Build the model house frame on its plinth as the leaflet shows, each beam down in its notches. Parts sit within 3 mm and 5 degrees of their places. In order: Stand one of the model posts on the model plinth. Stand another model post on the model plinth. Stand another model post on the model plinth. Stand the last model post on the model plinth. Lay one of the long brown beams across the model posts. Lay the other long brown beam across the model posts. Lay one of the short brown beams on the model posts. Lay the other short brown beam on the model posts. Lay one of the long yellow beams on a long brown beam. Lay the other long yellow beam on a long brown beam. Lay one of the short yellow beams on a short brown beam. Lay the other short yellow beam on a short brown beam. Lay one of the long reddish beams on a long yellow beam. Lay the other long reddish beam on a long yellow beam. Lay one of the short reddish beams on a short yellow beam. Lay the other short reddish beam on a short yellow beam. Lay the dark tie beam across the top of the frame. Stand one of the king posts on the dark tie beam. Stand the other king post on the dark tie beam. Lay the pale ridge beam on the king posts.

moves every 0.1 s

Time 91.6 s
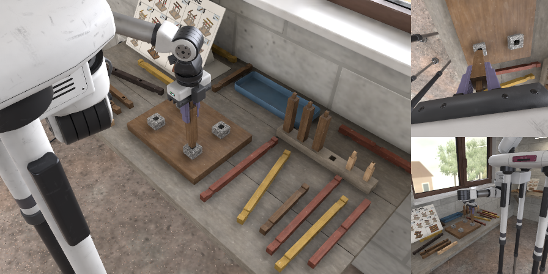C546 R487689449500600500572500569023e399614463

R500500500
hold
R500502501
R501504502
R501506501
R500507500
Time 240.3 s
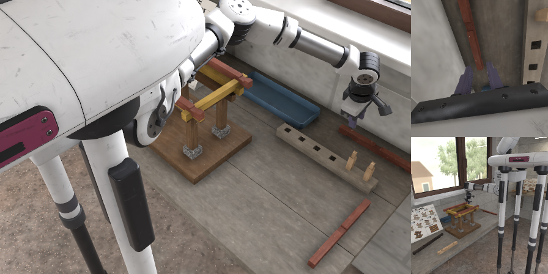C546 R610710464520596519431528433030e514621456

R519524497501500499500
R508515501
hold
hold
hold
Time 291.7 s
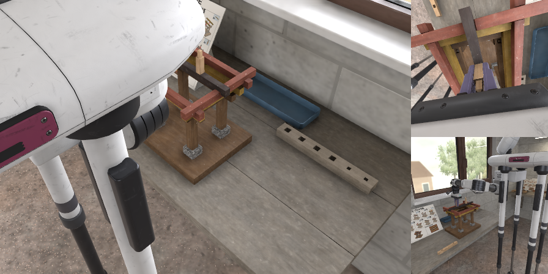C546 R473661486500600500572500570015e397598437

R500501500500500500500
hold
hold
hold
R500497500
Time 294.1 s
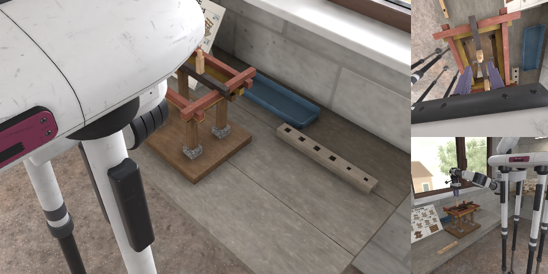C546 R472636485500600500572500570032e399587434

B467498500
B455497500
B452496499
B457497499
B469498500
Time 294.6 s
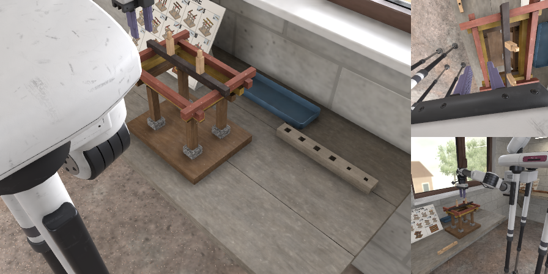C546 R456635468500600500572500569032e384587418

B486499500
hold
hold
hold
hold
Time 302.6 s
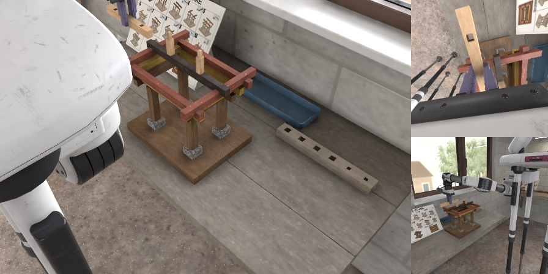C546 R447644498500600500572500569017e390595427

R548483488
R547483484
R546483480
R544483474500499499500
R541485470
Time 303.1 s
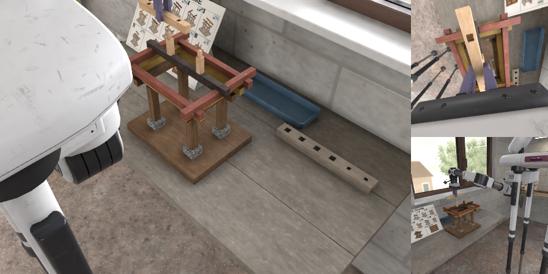C546 R472635486500600500572500570017e400588432

R536496468
R531508470500500500500
R519519480
R508523491
R502515497
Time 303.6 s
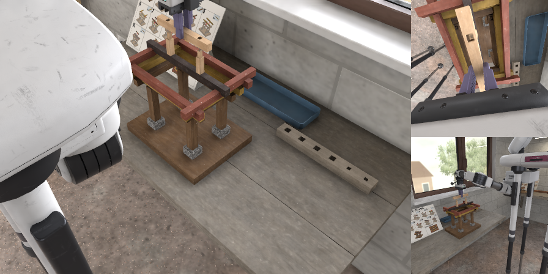C546 R483641476500600500571500570017e403588433

R500505500
hold
hold
R500501500
R500503499
R500506499
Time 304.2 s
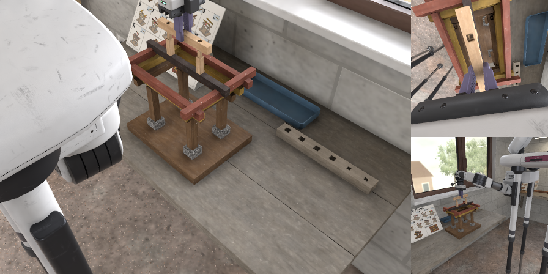C546 R483643475500600500572500570017e403589434

R500508499
R500509500
R500509500
R500509500
R500508500
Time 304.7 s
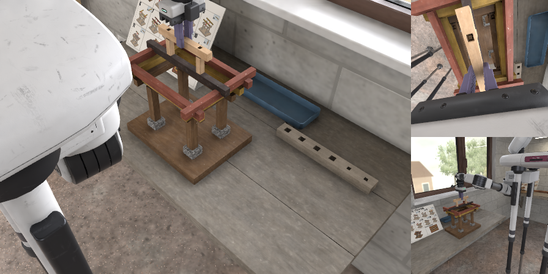C546 R483648475500600500572500570017e402591434

R500505500
hold
hold
R500500500500500500515
hold
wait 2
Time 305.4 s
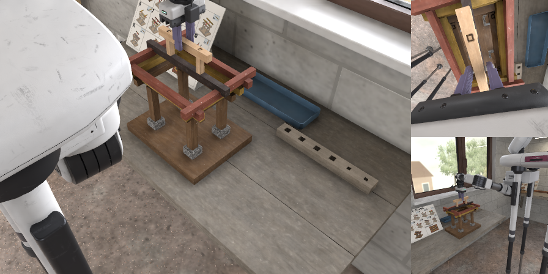C546 R483649475500600500572500570030e402592434

hold
hold
R500492500
R499478500
R496465497
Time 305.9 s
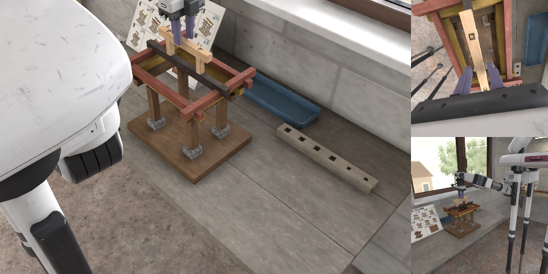C546 R483642475500600500572500570032e402590434

R492456492
R483460483e486492487
R472471472e473501481
R468484469500500500540
R473493473500500500540
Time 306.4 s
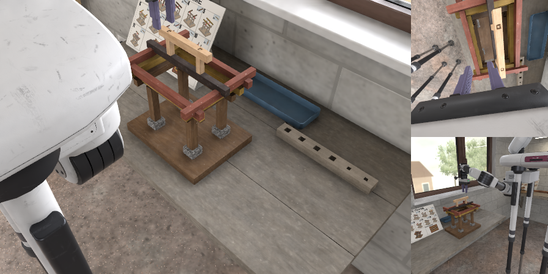C546 R471626463501600501572499570032e392586425

R483498482499500501540
R493501492499500501540
R499501499499500500540
R500501501500500500540
R500500500500500500540
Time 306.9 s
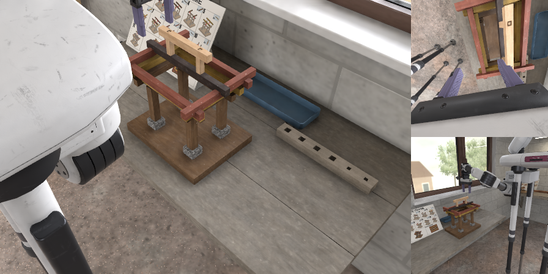C546 R468626460500600500572500570080e388586421

R500500500500500500537
R500500500
hold
hold
hold
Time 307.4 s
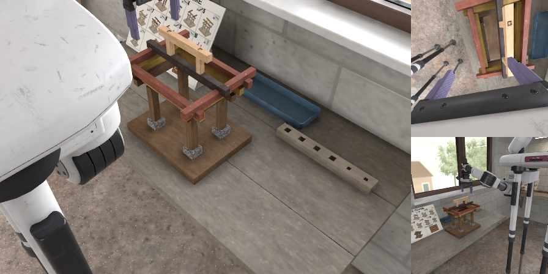C546 R468626460500600500572500570110e388586421

hold
hold
hold
hold
hold
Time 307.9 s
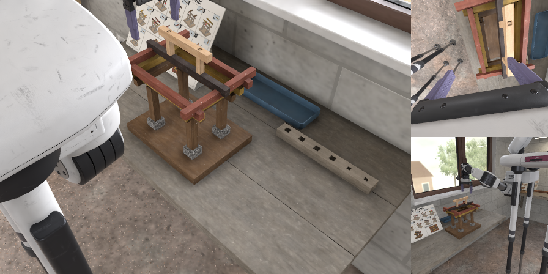C546 R468626460500600500572500570110e388586421

done
